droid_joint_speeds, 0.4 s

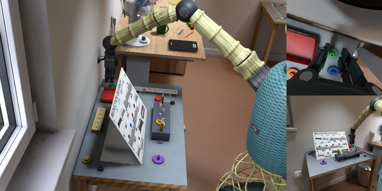R joints 131 31 -15 72 -10 -54 -12, 782 -692 55, 0 1 -100, -26 -97 -1, 35. Torso joints 453. Camera 1021 1069 1123, -21 -81 -55, -98 21 7

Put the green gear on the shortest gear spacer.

[0.00, -0.01, 0.00, 0.01, 0.00, 0.00, 0.01, 0.69, 0.000]
